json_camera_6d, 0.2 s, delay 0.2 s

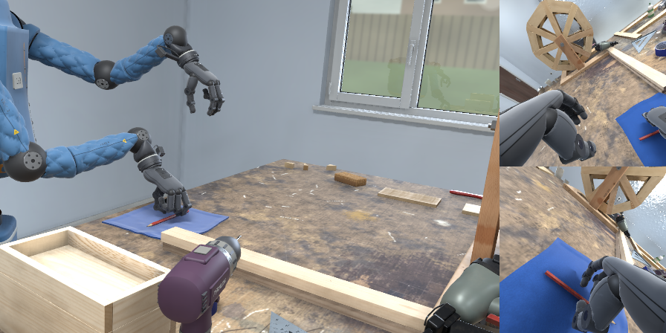R -216 133 1306, -7 97 22, 86 17 -48, 13, tips 17 26 107, 26 66 109, 6 44 75, -13 40 67. L -137 -165 1385, -7 97 22, -93 -15 35, 42, tips 17 -18 123, 26 -76 124, 6 -76 124, -13 -40 67. Camera 453, 7 -97 -22
{"right": {"position": [-0.216, 0.133, 1.306], "rotation": [0.505, -0.157, 0.848, 0.860, 0.168, -0.481], "gripper": 0.013, "thumb": [0.017, 0.026, 0.107], "index": [0.026, 0.066, 0.109], "middle": [0.006, 0.044, 0.075], "ring": [-0.013, 0.040, 0.067]}, "left": {"position": [-0.137, -0.165, 1.385], "rotation": [-0.369, 0.184, -0.911, -0.927, -0.146, 0.345], "gripper": 0.042, "thumb": [0.017, -0.018, 0.123], "index": [0.026, -0.076, 0.124], "middle": [0.006, -0.076, 0.124], "ring": [-0.013, -0.040, 0.067]}}

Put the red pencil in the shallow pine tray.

{"right": {"position": [-0.216, 0.137, 1.307], "rotation": [0.505, -0.157, 0.849, 0.860, 0.169, -0.481], "gripper": 0.013, "thumb": [0.017, 0.025, 0.107], "index": [0.026, 0.066, 0.109], "middle": [0.006, 0.044, 0.076], "ring": [-0.013, 0.040, 0.067]}, "left": {"position": [-0.137, -0.165, 1.385], "rotation": [-0.368, 0.184, -0.911, -0.927, -0.146, 0.345], "gripper": 0.042, "thumb": [0.017, -0.017, 0.123], "index": [0.026, -0.076, 0.124], "middle": [0.006, -0.076, 0.124], "ring": [-0.013, -0.040, 0.067]}}
